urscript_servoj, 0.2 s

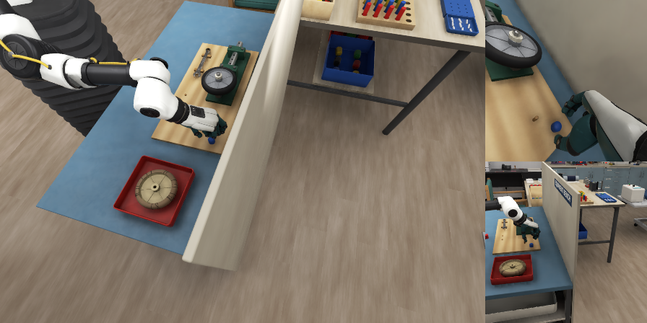R joints 20 53 63 62 -56 -22, 468 -628 64, 0 0 -100, 100 -6 0, 43, tips 15 18 124, 23 76 126, 7 76 125, -10 40 66, -21 39 59. Torso joints 360. Base. Camera 465 -1047 647, 12 44 -89, 96 -29 -2
servoj([0.3543, 0.9178, 1.0911, 1.0759, -0.9770, -0.3800])
rq_move(140)
set_thumb([0.015, 0.018, 0.124])
set_index([0.023, 0.076, 0.126])
set_middle([0.007, 0.076, 0.125])
set_ring([-0.010, 0.040, 0.066])
set_little([-0.021, 0.039, 0.059])
set_torso([0.360])
set_base([0.000, 0.000, 0.0000])

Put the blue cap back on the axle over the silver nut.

servoj([0.3757, 0.9004, 1.0539, 1.0681, -0.9712, -0.4087])
rq_move(139)
set_ring([-0.010, 0.040, 0.065])
set_little([-0.022, 0.039, 0.060])
set_base([0.000, 0.000, 0.0001])
